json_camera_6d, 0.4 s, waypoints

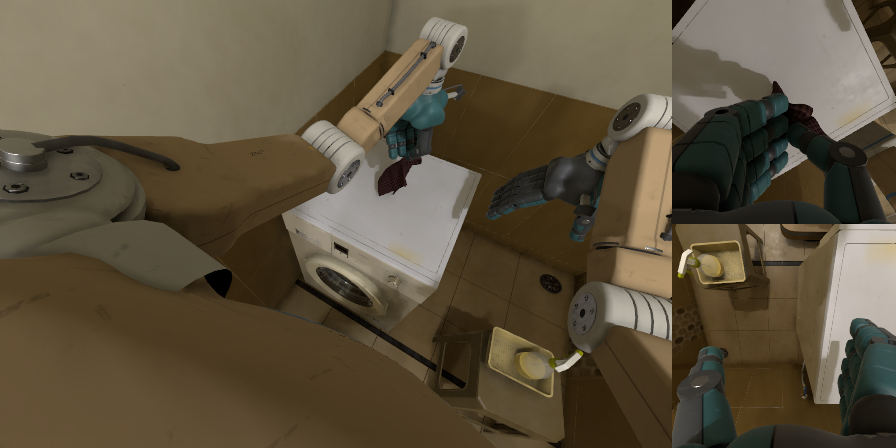R 506 -20 609, 1 54 84, -85 -44 29, 156, tips 0 -96 181, 43 93 184, 14 93 184, -14 93 184, -43 93 184. L 210 -217 705, 1 53 85, 36 79 -50, 0, tips 0 16 179, 43 -5 183, 14 -5 183, -14 -5 183, -43 -5 183. Camera 1554, 0 -54 -84
{"right": {"position": [0.506, -0.020, 0.609], "rotation": [-0.529, 0.717, -0.454, -0.849, -0.442, 0.290], "gripper": 0.156, "thumb": [0.000, -0.096, 0.181], "index": [0.043, 0.093, 0.184], "middle": [0.014, 0.093, 0.184], "ring": [-0.014, 0.093, 0.184], "little": [-0.043, 0.093, 0.184]}, "left": {"position": [0.210, -0.217, 0.705], "rotation": [0.934, -0.309, 0.183, 0.358, 0.789, -0.499], "gripper": 0.000, "thumb": [0.000, 0.016, 0.179], "index": [0.043, -0.005, 0.183], "middle": [0.014, -0.005, 0.183], "ring": [-0.014, -0.005, 0.183], "little": [-0.043, -0.005, 0.183]}}

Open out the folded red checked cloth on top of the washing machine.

{"right": {"position": [0.506, -0.019, 0.608], "rotation": [-0.528, 0.717, -0.455, -0.849, -0.442, 0.289], "gripper": 0.156, "thumb": [0.000, -0.096, 0.181], "index": [0.043, 0.093, 0.184], "middle": [0.014, 0.093, 0.184], "ring": [-0.014, 0.093, 0.184], "little": [-0.043, 0.093, 0.184]}, "left": {"position": [0.245, -0.190, 0.681], "rotation": [0.642, -0.651, 0.405, 0.766, 0.540, -0.349], "gripper": 0.000, "thumb": [0.000, -0.009, 0.166], "index": [0.043, 0.005, 0.178], "middle": [0.014, 0.005, 0.178], "ring": [-0.014, 0.005, 0.178], "little": [-0.043, 0.005, 0.178]}}
